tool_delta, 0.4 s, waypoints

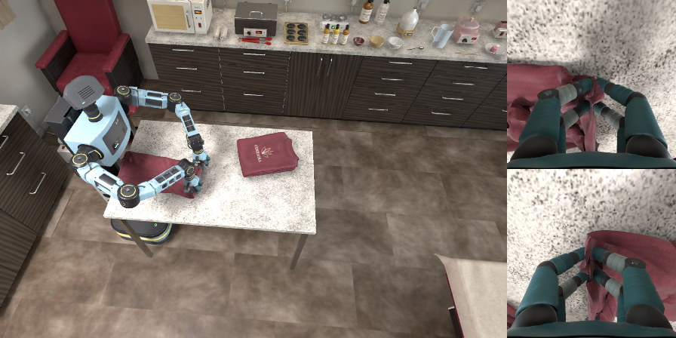R -321 1486 865, 4 100 -1, -99 4 17, 0, tips 18 -10 128, 19 6 127, -19 8 128, -19 -9 128. L -293 1488 1039, 4 100 -1, 99 -4 -16, 1, tips 19 11 129, 19 -6 127, -19 -7 128, -19 9 128. Base. Camera 1540, 1 83 56, 100 -1 0

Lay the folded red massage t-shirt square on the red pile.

R501594364535499500499t500517492i500477486m500475485r500526485 L499408364465501500499t500483492i500520488m500524486r500475485
